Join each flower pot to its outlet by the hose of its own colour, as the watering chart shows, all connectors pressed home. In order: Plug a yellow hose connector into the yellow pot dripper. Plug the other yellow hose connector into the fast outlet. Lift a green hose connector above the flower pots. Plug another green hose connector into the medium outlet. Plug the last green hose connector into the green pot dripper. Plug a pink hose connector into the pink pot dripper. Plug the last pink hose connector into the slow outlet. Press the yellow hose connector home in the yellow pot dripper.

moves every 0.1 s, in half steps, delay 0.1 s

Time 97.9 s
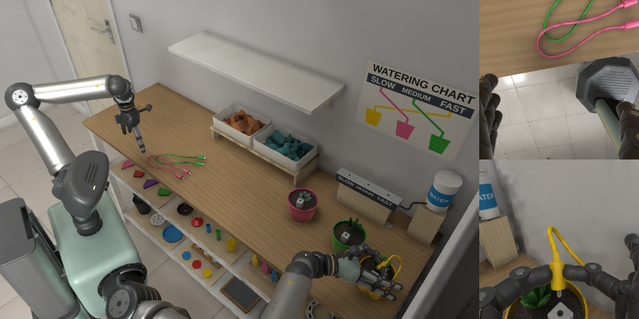C542 R595738395599512505505500400009t500484629i523578645m500511630r477586642e497709316 L388734541500600500553500415126t500576645i523426647m500426647r477426647e324657499

R496510498
R496516500
R496518500
R498516500t500506497m500490495
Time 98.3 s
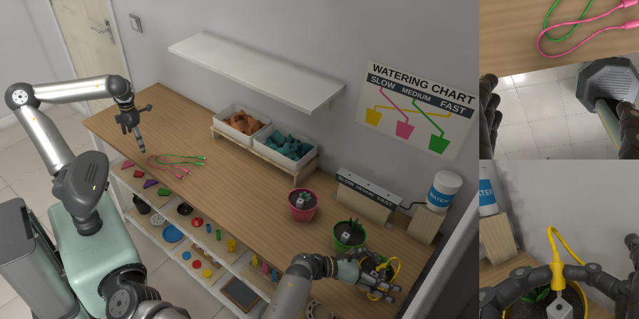C542 R595741395599512505505500400009t500484629i523578645m500511630r477586642e497709316 L388734541500600500553500415126t500576645i523426647m500426647r477426647e324657499

R498512500
R498506500
hold
hold
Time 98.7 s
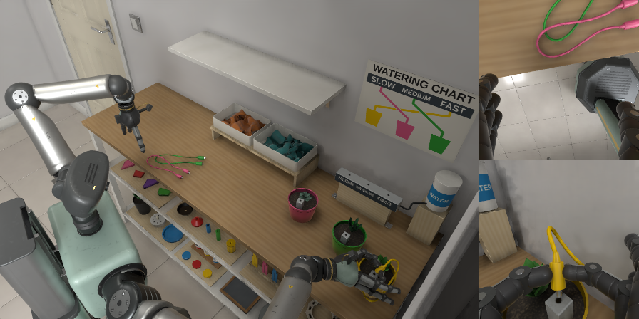C542 R595743395599512505505500400009t500484629i523578645m500511631r477586642e497710316 L388734541500600500553500415126t500576645i523426647m500426647r477426647e324657499

hold
R496502500
R496506500
R496508500
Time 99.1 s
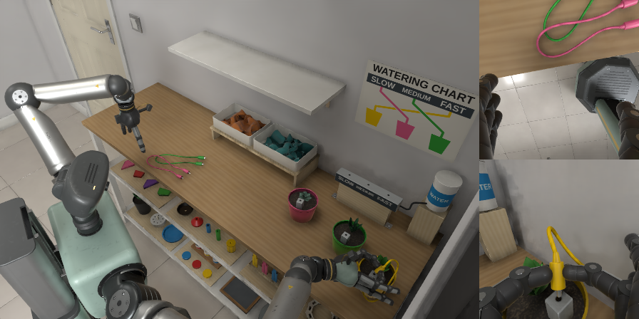C542 R595744395599512505505500400009t500484629i523578645m500511631r477586642e497710316 L388734541500600500553500415126t500576645i523426647m500426647r477426647e324657499

R496506500
R494504499
R492502499
R490502497t500507497m500489494
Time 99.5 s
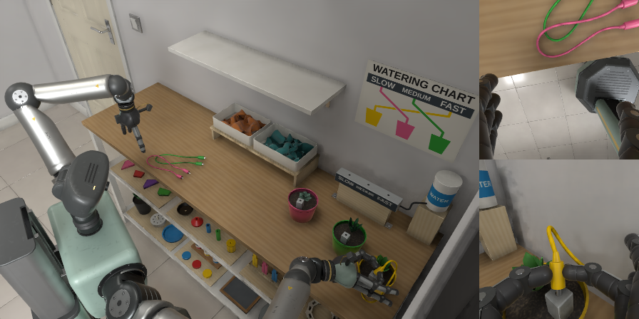C542 R594745395599512505505500400009t500484629i523578645m500511631r477586642e497710316 L388734541500600500553500415126t500576645i523426647m500426647r477426647e324657499

R488502497t500508495m500487492
R488502499t500510495m500485491
R490504499t500511494m500483490
R492504497t500512493m500482488
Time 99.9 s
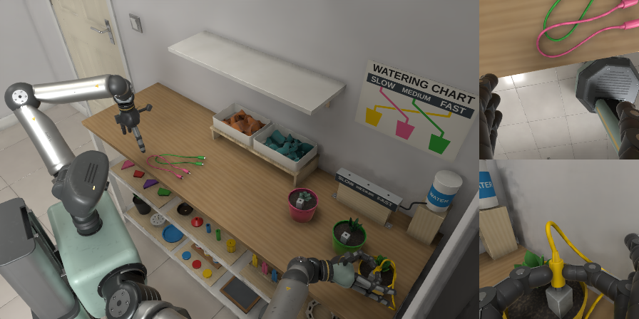C542 R592745395599512505505500400008t500485629i523578645m500510631r477586642e497710315 L387734541500600500553500415126t500576645i523426647m500426647r477426647e324657499

Rt500513492m500480486
hold
hold
R498502500
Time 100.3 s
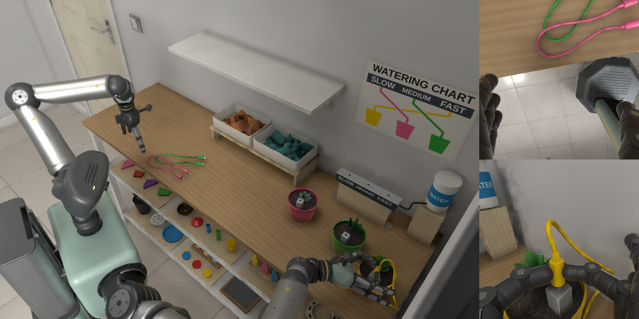C542 R592745395599512505505500400008t500485629i523578645m500510631r477586642e497710315 L388734541500600500553500415126t500576645i523426647m500426647r477426647e324657499

hold
R500502500
hold
R498504500
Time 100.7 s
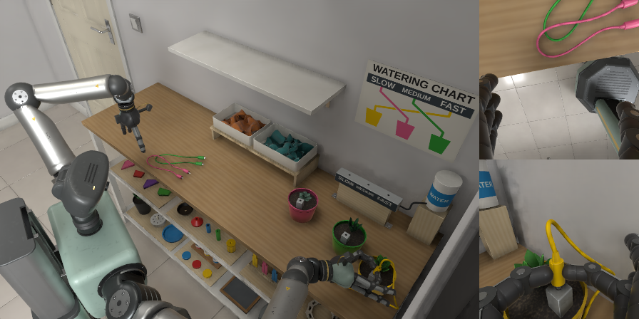C542 R592745395599512505505500400007t500485629i523578645m500510631r477586642e497710315 L388734541500600500553500415126t500576645i523426647m500426647r477426647e324657499

hold
R496504500
hold
hold
R498504500500500496500
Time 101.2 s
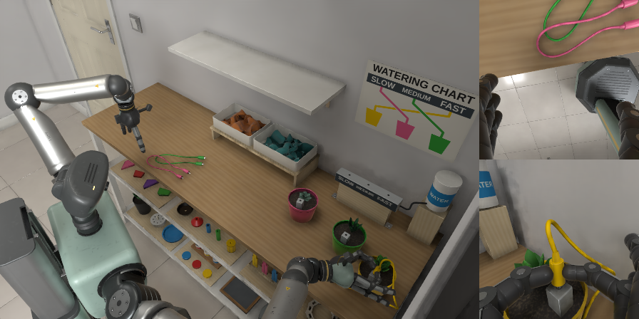C542 R592745395599512505505500400007t500485629i523578645m500510631r477586642e497710315 L387734541500600500553500415126t500576645i523426647m500426647r477426647e324657499

R496504500501500492500
R496504500499500490500
R496504500499500490500
R496504500501500492500
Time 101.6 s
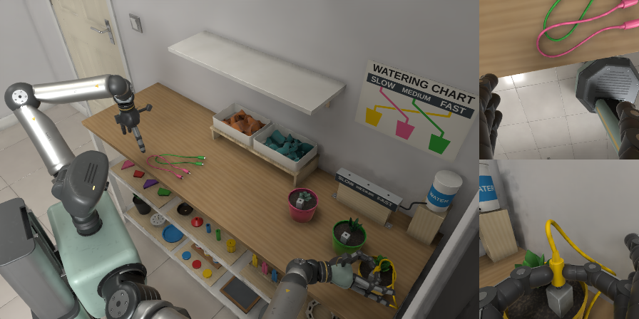C542 R592745395600506504504500400007t500485629i523578645m500510631r477586642e498707317 L387734541500600500553500415126t500576645i523426647m500426647r477426647e324657499

R496504500501500492500
R496504500
R496506500
hold
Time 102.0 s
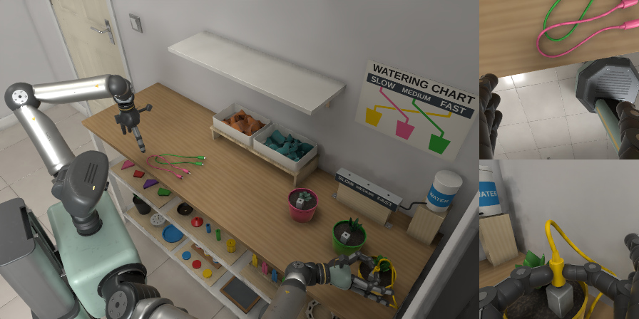C542 R592745395600502504504500400007t500485629i523578645m500510631r477586642e498705319 L388734541500600500553500415126t500576645i523426647m500426647r477426647e324657499

R496508498e502506500
hold
hold
hold
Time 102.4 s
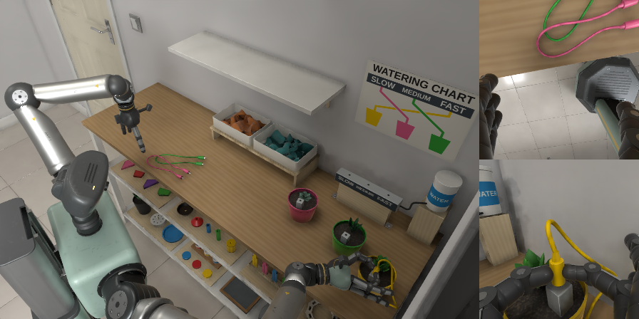C542 R592745395600502504504500400007t500485629i523578645m500510631r477586642e498706319 L387734541500600500553500415126t500576645i523426647m500426647r477426647e324656499

R498508498
R498510498
R498512498e502506502
R496510498
R496510498
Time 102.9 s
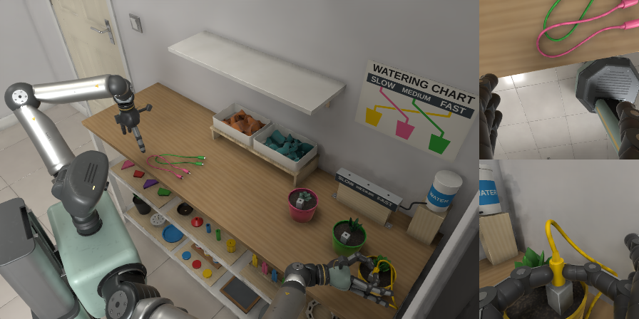C542 R592746395600502504504500400007t500485629i523578645m500510631r477586642e498706319 L387734541500600500553500415126t500576645i523426647m500426647r477426647e324657499

R498512498
hold
hold
R498514498
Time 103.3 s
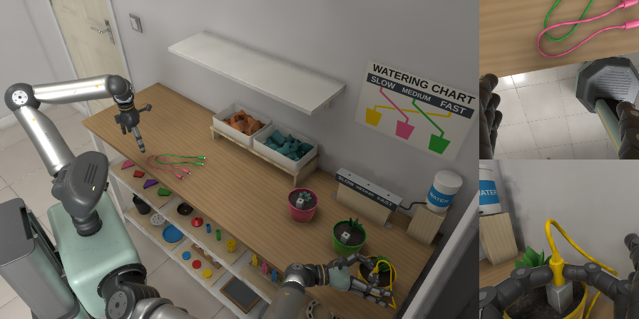C542 R591747395600501504504500400007t500485629i523578645m500510631r477586642e499706319 L387734541500600500553500415126t500576645i523426647m500426647r477426647e324657499

R500516498
hold
hold
R500512498e502510498
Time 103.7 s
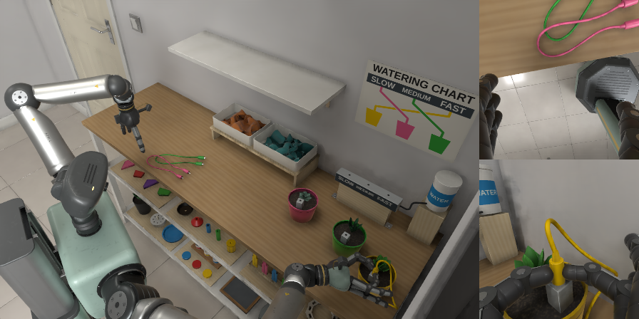C542 R591747395600501504504501400007t500485629i523578645m500510631r477586642e499706320 L387734541500600500553500415126t500576645i523426647m500426647r477426647e324657499

R500508498
R500504496
R500500496
R500498498
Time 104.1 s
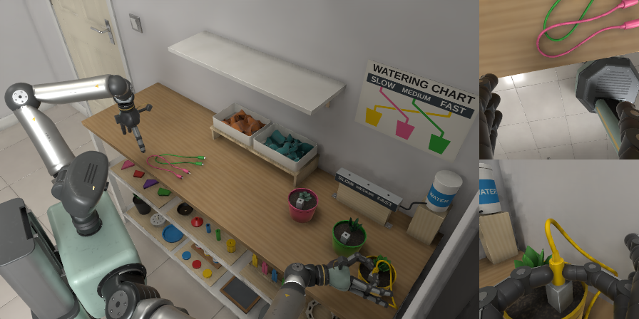C542 R591747395600502505504500400007t500485629i523578645m500510631r477586642e498708319 L387734541500600500553500415126t500576645i523426647m500426647r477426647e324657499

R500494498
hold
Rt500511494m500482488
Rt500512493m500481487
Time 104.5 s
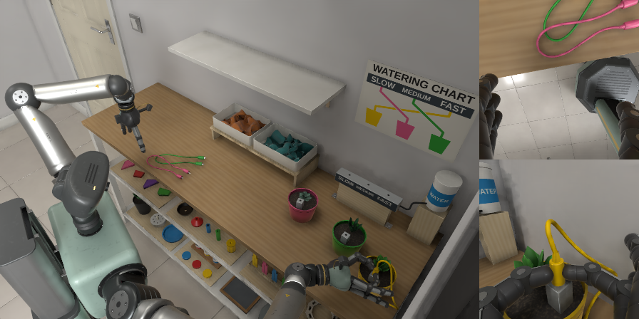C542 R592746395600502504504500400007t500485629i523578645m500510631r477586642e498708318 L388734541500600500553500415126t500576645i523426647m500426647r477426647e324657499

Rt500510494m500482488
hold
Rt500505497m500491495r500501499
R496498500t500499500m500499500r500501500
Rm500501500
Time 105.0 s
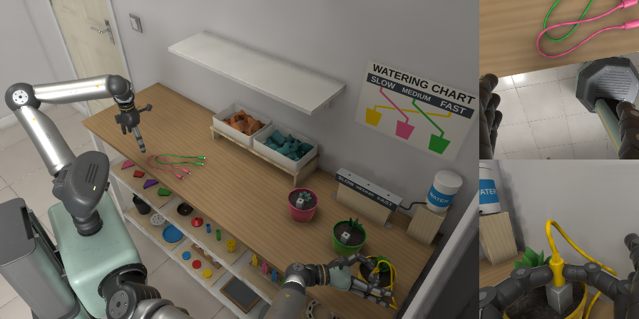C542 R592746395600502504504500400008t500485629i523578645m500510631r477585643e498708318 L388734541500600500553500415126t500576645i523426647m500426647r477426647e324657499

Rt500499500r500501499
Rt500499500m500501500
Rt500498500i500502499m500502500
Rt500494500i500506497m500507499r500504497
Rt500492500i500514492m500510499r500510493
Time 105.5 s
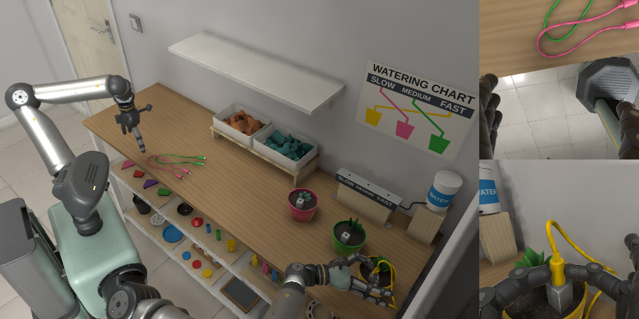C542 R591746395600502504504500400012t500483629i523578645m500513632r477586642e498708318 L388734541500600500553500415126t500576645i523426647m500426647r477426647e324657499

Rt500495500i500516490m500507499r500513491
Rt500498500i500516490r500512491
Ri500513491r500508494
R488496497500496502500t500501500m500499500r500504496
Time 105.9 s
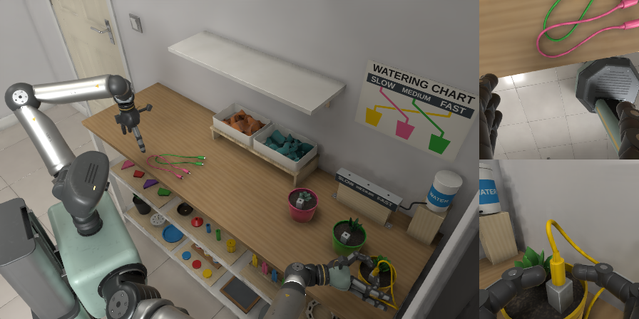C542 R591746395600502504504500400025t500477629i523594636m500521631r477598633e498708318 L388734541500600500553500415126t500576645i523426647m500426647r477426647e324657499

R476494496500492504500i500504496
R462490495499486506500i500502498
R450488494499482510500e462534434
R454488498503484514500i500504496
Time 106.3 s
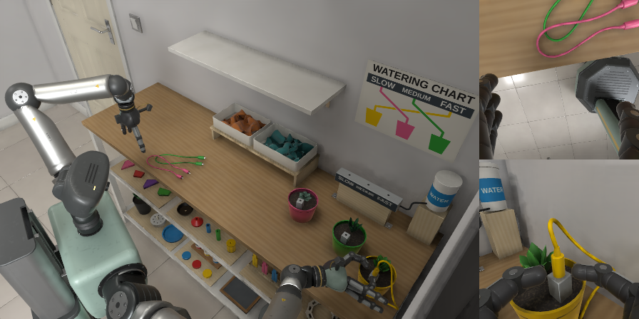C542 R586745395599506512512500401024t500478629i523600632m500520631r477602630e492711308 L388734541500600500553500415126t500576645i523426647m500426647r477426647e324657499

R468488503508488521500i500504496e475534462
R475488508512494525500
R480492502514498529500
R482488500515500531500
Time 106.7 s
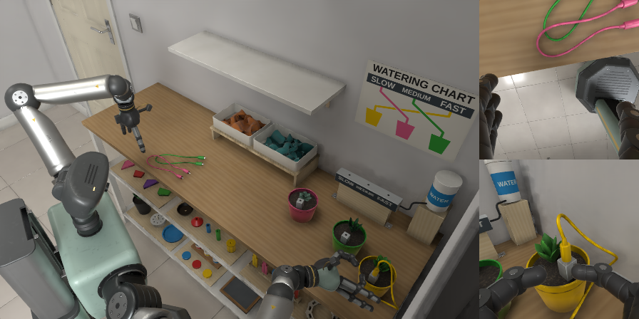C542 R579744396596520520519509402024t500478629i523600631m500520631r477602629e489714303 L388734541500600500553500415126t500576645i523426647m500426647r477426647e324657499

R484490499513502531500
R486492501513502531500
R488492501513500531500
R488494501514500529500
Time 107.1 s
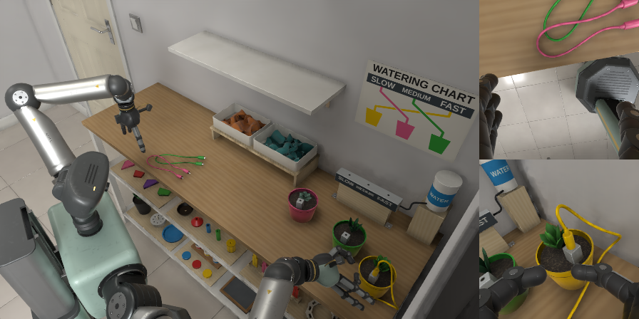C542 R576742396590537523515523404024t500478629i523600631m500520631r477602629e490711305 L388734541500600500553500415126t500576645i523426647m500426647r477426647e324657499

R490494501514500529500
R492494501513500531500
R492492503515500531500
R492492503516500529500
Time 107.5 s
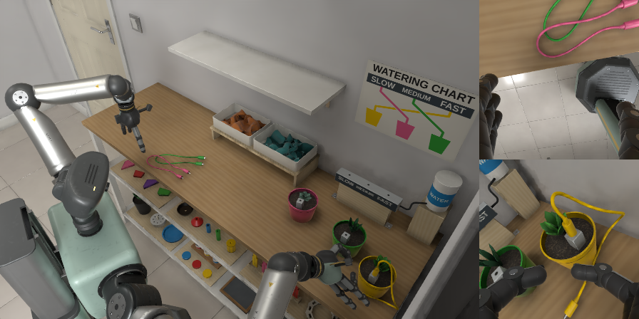C542 R574742397580553528509536407024t500478629i523600631m500520631r477602629e490708306 L388734541500600500553500415126t500576645i523426647m500426647r477426647e324657499

R492492503514500529500
R492494503514500529500
R492494503514502529500
R492498505505506531500
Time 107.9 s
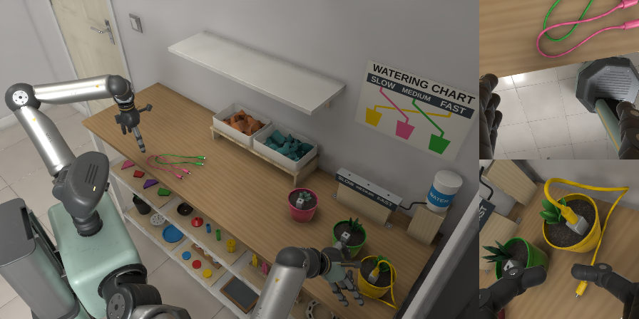C542 R572741398567566535499548412024t500478629i523600631m500520631r477602629e490705308 L388734541500600500553500415126t500576645i523426647m500426647r477426647e324657499

R491502507497510530500e516454542
R491504509495512530500
R491506507493512530500
R489512507493512530500e515462556
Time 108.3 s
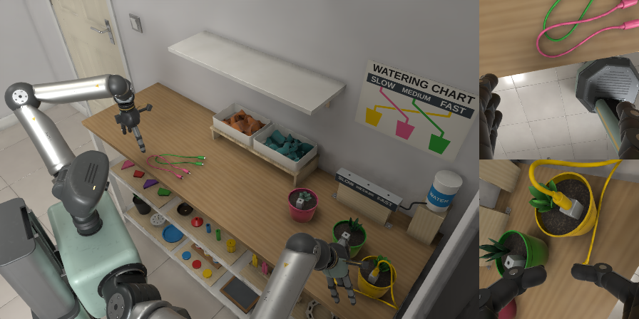C542 R570742399551580531480546414024t500478629i523600631m500520631r477602629e495696318 L388734541500600500553500415126t500576645i523426647m500426647r477426647e324656499

R491516507493512530500e511458557
R492516505493514530500
R491520507493514530500e515470564
R491526509493512530500e512470565
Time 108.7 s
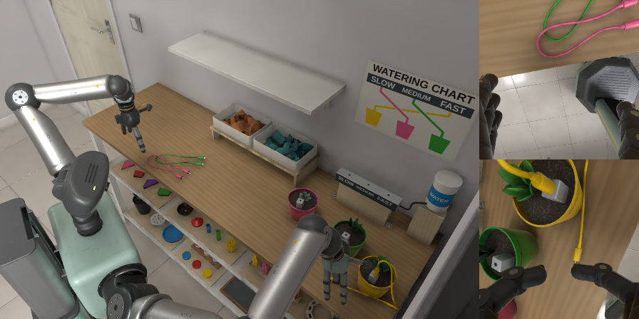C542 R568745401536590524464537414024t500478629i523600631m500520631r477602629e496690327 L388734541500600500553500415126t500576645i523426647m500426647r477426647e324657499

R493528507493512530500e510474567
R494530505493514530500
R494532505493514530500e515494576
R494534505493512530500
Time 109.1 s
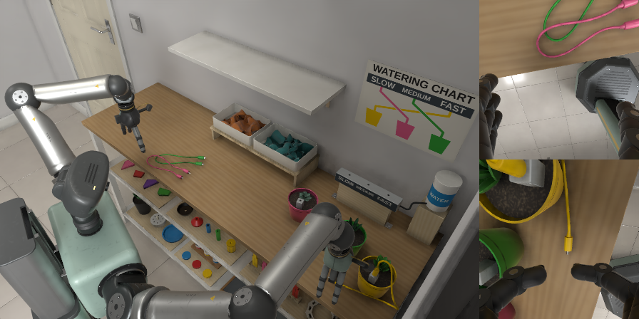C542 R566753403514598517447521418024t500478629i523600631m500520631r477602629e500685345 L388734541500600500553500415126t500576645i523426647m500426647r477426647e324657499

R495534506493512530500e515506586
R495534506496512528500
R494530505496510524500e507512581
R494522503496506518500
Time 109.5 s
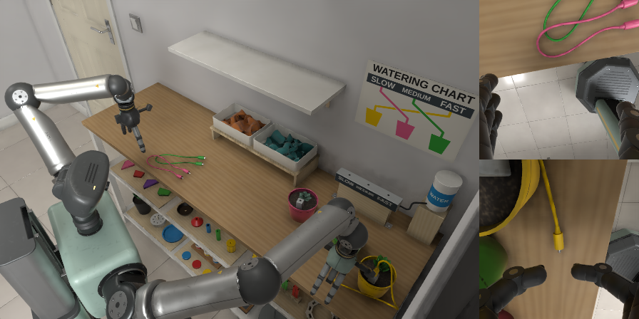C542 R565761404494599512437506423024t500478629i523600631m500520631r477602629e503687362 L388734541500600500553500415126t500576645i523426647m500426647r477426647e323657499

R496512502497504510500
R496506500499504506500e500504526
hold
R498498498500500500500
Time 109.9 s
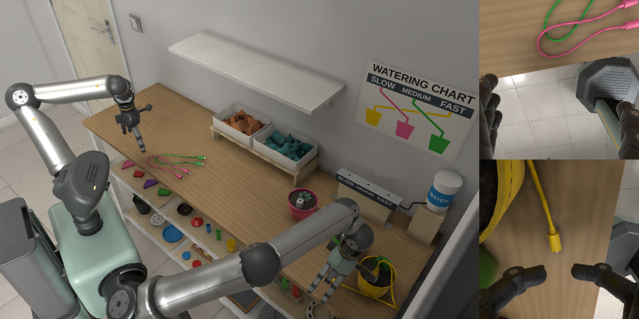C542 R564764404486598511434499425024t500478629i523600631m500520631r477602629e503688368 L388734541500600500553500415126t500576645i523426647m500426647r477426647e323657498

hold
hold
R498502498
R500506498500502498500
R502510498498504498500
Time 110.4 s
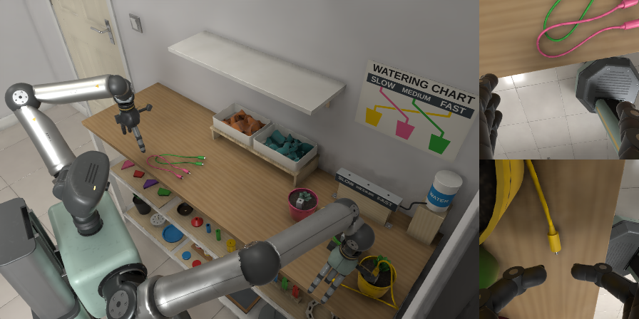C542 R564764405487598511434500425024t500478629i523600631m500520631r477602629e503688367 L388734541500600500553500415126t500576645i523426647m500426647r477426647e323657499

R504514496498506498500
R506520497498506498500
R506526497498508498500
R504526498498506498500
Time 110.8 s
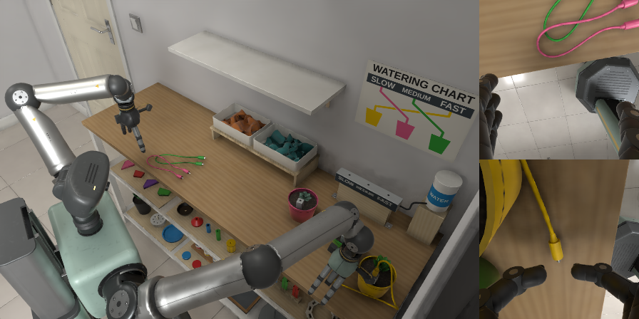C542 R566768404489599510431500428024t500478629i523600631m500520631r477602629e504691366 L388734541500600500553500415126t500576645i523426647m500426647r477426647e324657499

R500526500498504498500
R498524500500502498500
R498520500
R498514500
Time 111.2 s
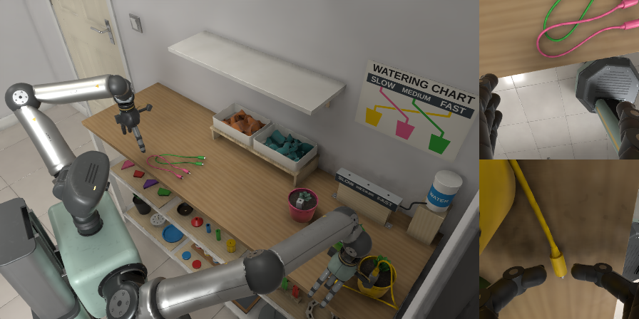C542 R566774404490599510429500430024t500478629i523600631m500520631r477602629e505693364 L388734541500600500553500415126t500576645i523426647m500426647r477426647e324657499

R498510500
hold
hold
hold
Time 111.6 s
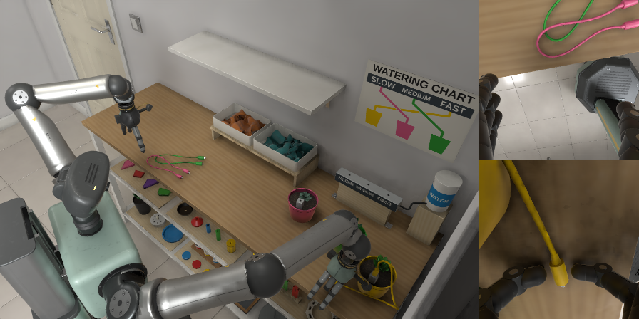C542 R566776404490599510429500430024t500478629i523600631m500520631r477602629e506694363 L388734541500600500553500415126t500576645i523426647m500426647r477426647e323657499

R498500496i500503498
R499500494t500502499i500502498m500496499r500499501
Rt500501500i500502498m500499500r500501500
Rt500505500m500496500
Rm500495500
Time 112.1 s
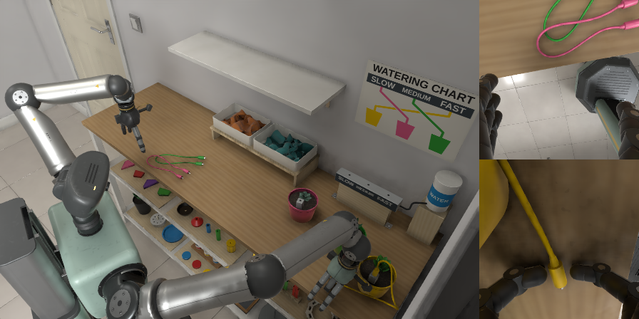C542 R566776404490599510429500430021t500479629i523602630m500518630r477602629e506694363 L388734541500600500553500415126t500576645i523426647m500426647r477426647e324657499

Rt500504500
Rt500504500m500495500
Rm500495500
Rt500499499m500499499
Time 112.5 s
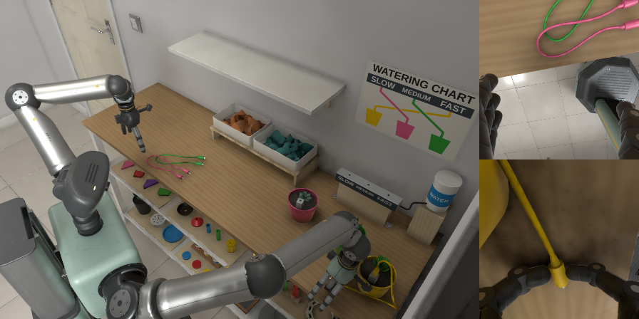C542 R566776404490599510429500430013t500483629i523602629m500514630r477603629e506694363 L388734541500600500553500415126t500576645i523426647m500426647r477426647e324657499

Rt500501498i500498502m500497497r500497502
Rt500503497i500494505m500494496r500494505
Rt500504497m500493496r500494505
Rt500505498i500494505r500494505
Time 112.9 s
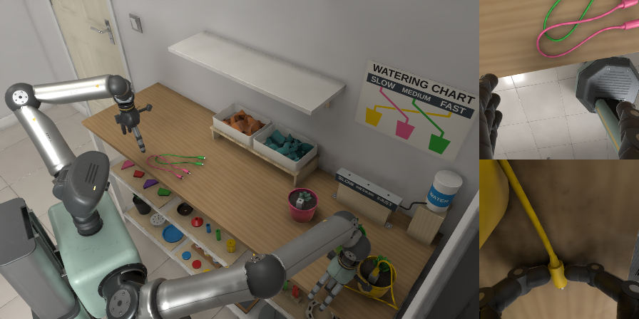C542 R566776404490599510429500430011t500483628i523599632m500512629r477599632e506694363 L388734541500600500553500415126t500576645i523426647m500426647r477426647e324657499

Ri500494505m500493498r500494505
Ri500493505r500493505
Rr500493504
Rt500506497i500496503m500491495r500493504
